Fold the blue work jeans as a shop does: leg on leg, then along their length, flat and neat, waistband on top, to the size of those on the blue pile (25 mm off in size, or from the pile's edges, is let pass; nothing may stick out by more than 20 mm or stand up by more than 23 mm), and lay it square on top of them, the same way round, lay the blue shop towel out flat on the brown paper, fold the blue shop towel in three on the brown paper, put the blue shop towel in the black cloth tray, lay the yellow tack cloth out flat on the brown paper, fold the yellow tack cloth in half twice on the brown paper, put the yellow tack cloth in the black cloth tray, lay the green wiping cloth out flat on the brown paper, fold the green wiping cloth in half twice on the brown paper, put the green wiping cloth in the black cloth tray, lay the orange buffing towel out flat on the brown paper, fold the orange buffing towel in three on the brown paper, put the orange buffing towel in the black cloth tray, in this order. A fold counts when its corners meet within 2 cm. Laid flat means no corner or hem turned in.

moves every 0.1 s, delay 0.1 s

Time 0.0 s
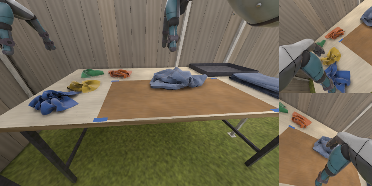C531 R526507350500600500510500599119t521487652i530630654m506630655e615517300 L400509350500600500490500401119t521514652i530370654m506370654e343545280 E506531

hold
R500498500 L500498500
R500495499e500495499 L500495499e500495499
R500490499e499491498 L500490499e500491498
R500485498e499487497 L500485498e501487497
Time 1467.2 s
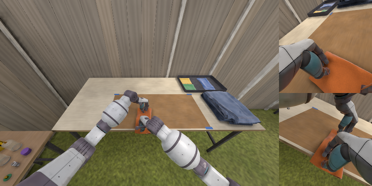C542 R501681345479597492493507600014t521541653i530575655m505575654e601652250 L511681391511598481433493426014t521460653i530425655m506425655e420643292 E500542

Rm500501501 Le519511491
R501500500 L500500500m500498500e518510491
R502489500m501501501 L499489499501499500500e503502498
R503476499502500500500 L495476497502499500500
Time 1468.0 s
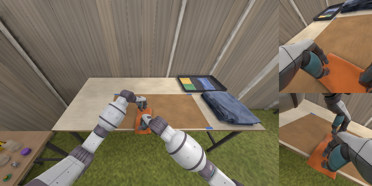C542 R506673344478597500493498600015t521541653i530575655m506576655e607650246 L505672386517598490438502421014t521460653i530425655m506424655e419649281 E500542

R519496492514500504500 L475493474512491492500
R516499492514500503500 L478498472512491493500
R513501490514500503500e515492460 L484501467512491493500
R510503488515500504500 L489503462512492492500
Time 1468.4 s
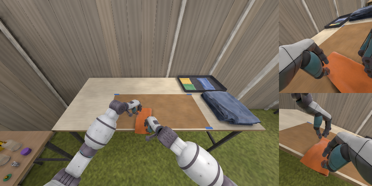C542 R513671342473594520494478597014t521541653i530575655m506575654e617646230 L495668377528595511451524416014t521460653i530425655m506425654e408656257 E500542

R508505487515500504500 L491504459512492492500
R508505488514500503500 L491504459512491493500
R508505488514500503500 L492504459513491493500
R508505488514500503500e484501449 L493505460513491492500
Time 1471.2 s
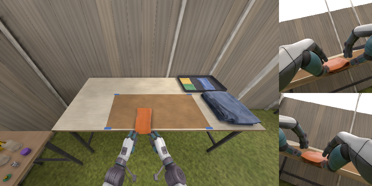C542 R519679326461559570500424565014t521541653i530575655m506575654e565648164 L492679326539559570500576435020t521453653i529411657m507413657e429649167 E500542

Li501486501m500486503
Li500486500m500486502
Li500486499m500486501
Li500486498m500486500
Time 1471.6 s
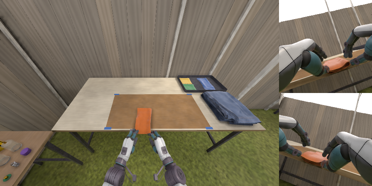C542 R519679326461559570500424565014t521541653i530575655m506575654e565648164 L492679326539559570500576436038t521453653i530394658m507395660e429649167 E500542

Li501486498m499486500
Li501486497m499487499
Li501486497m500488498
Lt500499500i501486496m500490498
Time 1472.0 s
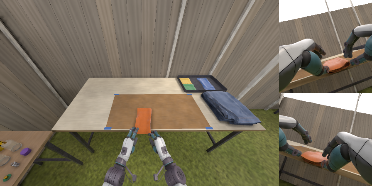C542 R519679326461559570500424565014t521541653i530575655m506575654e566648164 L492679326539559570500576436055t521453653i530376655m506378660e429649167 E500542

L500500501i500489496m500490497
L501500501i500490496m500490497
Lt501499499m500491496
L500500500m500490496
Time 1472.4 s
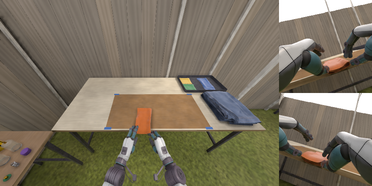C542 R519679326461559570500424565014t521541653i530575655m506575654e566648164 L492679326539559570500576436068t521452653i531361650m506366656e429650167 E500542

hold
Lt500499499
Rt500507500i499506500m500507499
Ri499510501m500508500 Lm500499500
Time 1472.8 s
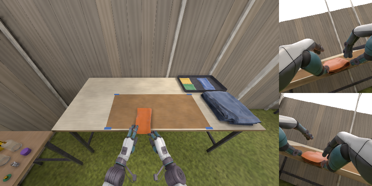C542 R519679326461559570500424565014t521541653i530575655m506575654e566648164 L492679326539559570500576436072t522451652i531359649m506358653e429650167 E500542

Ri499514502m500513504 Lt500499500
Ri500514502m500513504
Ri500514501m500514503
Ri501514501m500514503
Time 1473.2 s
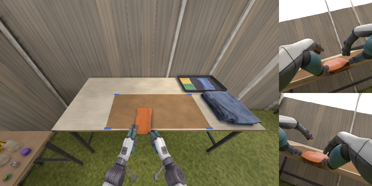C542 R519679326461559570500424565023t522548653i529591657m506590658e565648164 L492679326539559570500576436071t522450652i531359649m506357653e429650167 E500542

Ri501514500m500514502
Ri501514499m500514501
Ri500514499m500514501
Ri500514498m500514500
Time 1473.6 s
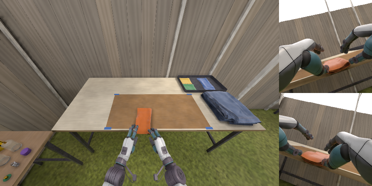C542 R519679326461559570500424565040t521548653i530609657m506608660e565648164 L492679326539559570500576436071t522449652i531359649m506357653e429650167 E500542

Ri500514497m500514499
Ri501514497m500512498
Ri501512497m500511498
Ri500508498m500511497
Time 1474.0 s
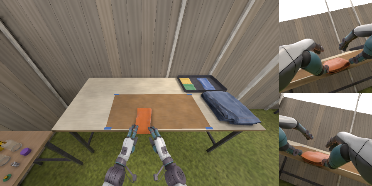C542 R519679326461559570500424565058t521548653i531627654m506625659e566648164 L492679326539559570500576435071t522449652i531359649m506357653e429650167 E500542

Rt500501500i500507498m500510497
R501500501i500506498m500510496
Rt500501499i500506498m500510496
Ri500505498
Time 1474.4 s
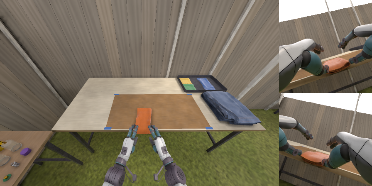C542 R519679327461559570500424564068t521548653i531636651m506637655e566648164 L492679326539559570500576436071t522449652i531359649m506357653e429650167 E500542

hold
Rt501501499
Rt501501500m500501500
Re504500501
Rt500501500e510499502
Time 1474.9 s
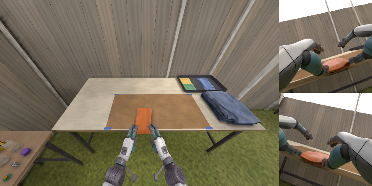C542 R519679327461559570500424565072t522550652i531640649m506643653e566648164 L492679326539559570500576436071t522449652i531359649m506357653e429650167 E500542

Re513499503
R500500500e512500503
Re511500502
Re509500503
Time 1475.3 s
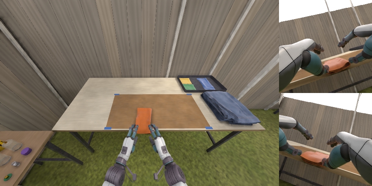C542 R519680327461560570500424565071t522550652i531640649m506643653e571648165 L492679326539560570500576435071t522449652i531359649m506357653e429650167 E500542

Re508499503
Re508499502
Re508499502
Re508500502
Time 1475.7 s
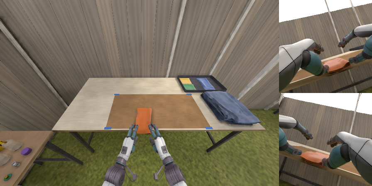C542 R519679327461559571500423564071t522550652i531640649m506643653e574648167 L492679327539559571500577436071t522449652i531359649m506357653e429650168 E500542

Re508500503
Re508499502 L500502500
R499504502503500500500 L501505503503500500500e495502506
R497517502505500500500e497504506 L503516503504500500500
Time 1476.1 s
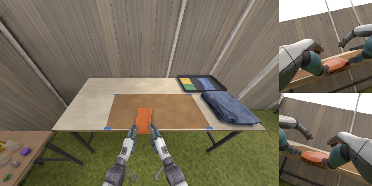C542 R519679327461559571500423564071t522550652i531640649m506643653e578647167 L492679327539559571500577436071t522449652i531359649m506357653e429650168 E500542

R496521504506500500500 L503520504506500500500
R496520505506500500500 L504519505506500500500
R497519506504500500500 L503518507504500500500e494507516
R499516510 L501516510502500500500
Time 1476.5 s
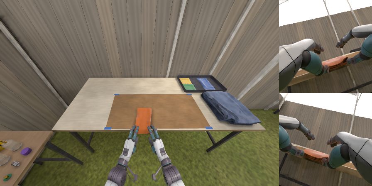C542 R518687329461553575500418558071t522550652i531640649m506643653e576650171 L493686328539553575500581442071t522449652i531359649m506357653e427652173 E500542

R500514513 L500515512501500500500
R500514514500500500500 L500514513
R500510509 L500509509
L500503503
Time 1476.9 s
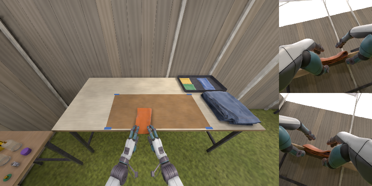C542 R517693334461552576500417556071t522550652i531640649m506643653e574653177 L494693333539551577500583444071t522449652i531359649m506357653e426655180 E500542

L500500500
hold
hold
R500500504 L500500504
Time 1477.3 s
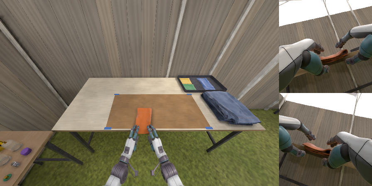C542 R517694335461552576500417556071t522550652i531640649m506643653e574654178 L494694334539552576500583444071t522449652i531359649m506357653e426655181 E500542

R500500509 L501500509
R499500512 L501499512
R499499511 L501500511
R500497510 L500498510
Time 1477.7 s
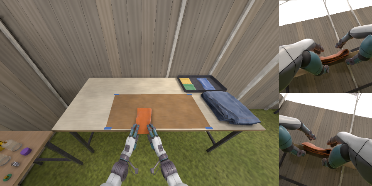C542 R517694338461552576500417556071t522550652i531640649m506643653e574655181 L494693337539552576500583444071t522449652i531359649m506357653e426657183 E500542

R500495508 L500495508
R500492505 L500492505
R500490503 L500490503
R500489502 L500489501
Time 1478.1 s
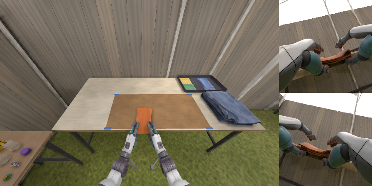C542 R517692341461552576500417556071t522550652i531640649m506643653e574656183 L494691341539552576500583444071t522449652i531359649m506357653e427658186 E500542

R500489501 L500489501
R500493500 L500493500
R500497500
hold
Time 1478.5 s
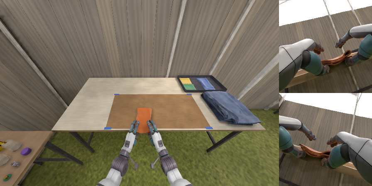C542 R517688342461552576500417556071t522550652i531640649m506643653e575655183 L494687341539552576500583444071t522449652i531359649m506357653e427657185 E500542

hold
Li500506503m500507501
Li499508503m500514503
Li500513505m499514503
Li501514504m498514502
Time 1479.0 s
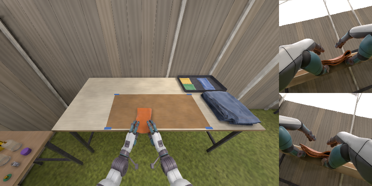C542 R517688342461552576500417556071t522550652i531640649m506643653e575655182 L494687341539552576500583444065t522449652i531364651m506363654e427657185 E500542

Li502514504m498514502
Li501514503m499514501
Li500514502m500513501
Li499514502m500513500
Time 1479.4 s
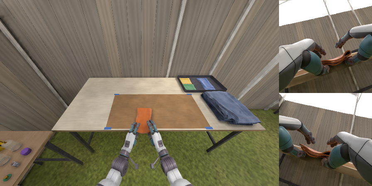C542 R517688342461552576500417556071t522550652i531640649m506643653e575655183 L494687341539552576500583444048t522449652i532381656m504381657e427657185 E500542

Lt500501500i499514501m500511500
Li499514500m500511500
Li500514500m501510501
Li500514499m501510500
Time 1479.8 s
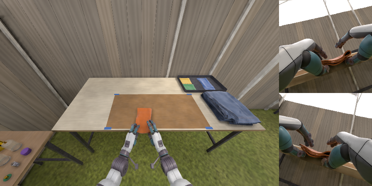C542 R517688342461552576500417556071t522550652i531640649m506643653e575655183 L494687341539552576500583444032t522450652i531399658m504396657e427657185 E500542

Lt500501501i500513499m501510500
Li499513498m500510499
Ri499487505m500489502 Li499511498m500510499
Ri500490504m500486503 Lt499501500i499511498m500510499
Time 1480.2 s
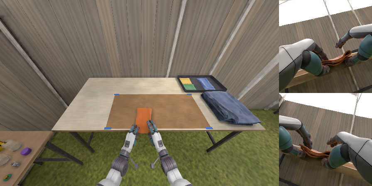C542 R517688342461552576500417556071t522550652i531640649m506643653e575655183 L494687341539552576500583444019t522451653i531416657m505408657e427657185 E500542

Ri500487505m499486503 Lm501510499
Ri502486504m498486502 Lm501510498
Ri502486504m498486502 Lm501510498
Ri501486503m499486501 Lt500499500m500509498
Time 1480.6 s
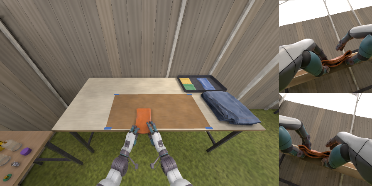C542 R517688342461552576500417556056t522551652i531625655m505627656e575655183 L494687341539552576500583444012t521453653i530423655m505419657e427657185 E500542

Ri500486502m500487500
Ri499486501m500487500
Rt500499500i499486501m500489500
Ri499486500m501490500
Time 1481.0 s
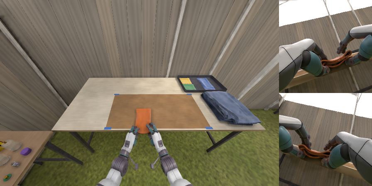C542 R517688342461552576500417556037t522551652i532606658m504609657e575655183 L494687341539551576500583444011t521455654i530424655m505422656e427657185 E500542

Ri499486499m501490500
Rt500499501i499486499m501491501
Ri499486498m500491500
Ri499486498m500490500
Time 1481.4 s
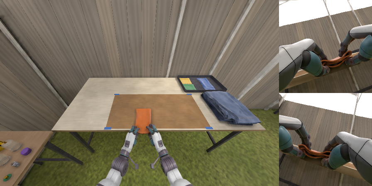C542 R517688342461552576500417556023t522550652i530589658m505597657e575655183 L494687341539551577500583444011t521455654i530424655m505422656e427657185 E500542

Rt499499501i500489498m500490499
Ri500492498m501490499
Rm501489498
Rm501490498
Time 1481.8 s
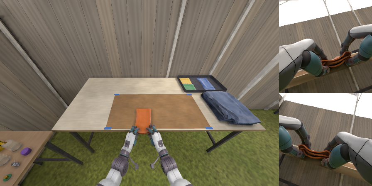C542 R517687342461552576500417556015t521547654i530577656m505588657e575655183 L494687341539551577500583444011t521455654i530424655m505423656e427657185 E500542

Rm500489498
Rt500501499m500489498
hold
Rt500502499i500496499m500493497 Lt500499499m501504498
Rt500506500i500492499 Lt500495499i500506499
Rt500505500i500491499 Li500508499
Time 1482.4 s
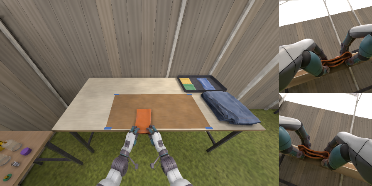C542 R517687342461551577500417556013t521546654i530575656m505582657e575655183 L494687341539551577500583444011t521455653i530424655m506423656e427657185 E500542

Rt500506500i500496499 Lt500495500i500505500
Rt501508497i499491497m501490497 Lt500496499i500505498m500505498
Rt501514495i499488496m501488496 Lt501490497i500510497m500508498
Rt502518493i499483495m501486496 Lt502484494i499514495m500510496
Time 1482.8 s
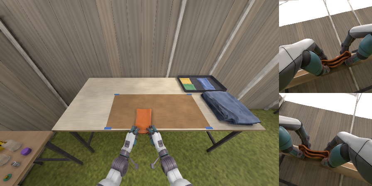C542 R517687342461551577500417556010t521548654i530574656m505582657e575655183 L494687341539551577500583444010t521454654i530425656m506422656e427657185 E500542

Lt502483494i499515495m500510496
hold
hold
R499499500 L500497501
R499491501498500500500 L500489502
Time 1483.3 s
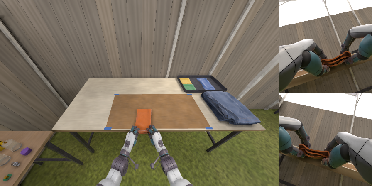C542 R517687342461551577500417555008t521548654i530573656m506580657e575655183 L494687342539551577500583444007t521452653i530426656m505424656e427657185 E500542

R500484502 L500483502498500500500
R500480502498500500500 L501481502
R500480503498500500500 L501481503498500500500
R501482506497500500500 L500481506497500500500
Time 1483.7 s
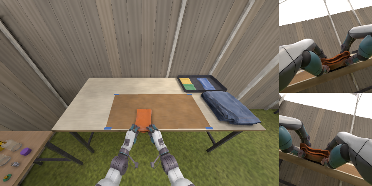C542 R517681342461553576500418557004t522549654i530572656m506574655e575655182 L494680342539553576500582443005t522451653i530426656m505426655e429657183 E500542

R501482508497500500500 L500481509497500500500
R500482509497500500500 L500482510497500500500
R500483509497500500500t501518494 L499483510497500500500
R500483509497500500500 L499483509497500500500
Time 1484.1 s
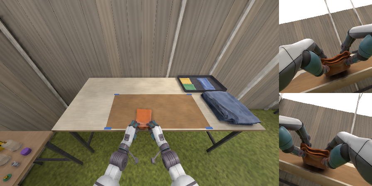C542 R517673345461556573500421561004t522549654i530572656m506574655e577655184 L494672345539556573500579439005t522451653i530426656m505426655e433658184 E500542

R500482509496500500500 L500483509496500500500
R501483509496500500500m500494497 L500482509496500500500
R501482510497500500500 L500483509497500500500
R500483510497500500500 L500484509497500500500
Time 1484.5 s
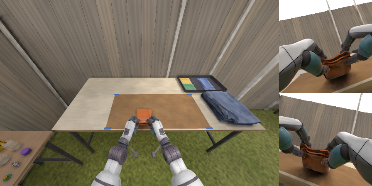C542 R517665350461560570500424565004t522548654i530572656m506574655e578657188 L494665350539560570500576435005t521451653i530426655m505426655e438659187 E500542

R500483510497500500500 L500483510497499500500
R500483510497501500500 L499483511497499500500
R500484510497501500500 L499484511497500500500e503505515
R500484511497500500500 L500484511497500500500e495505517
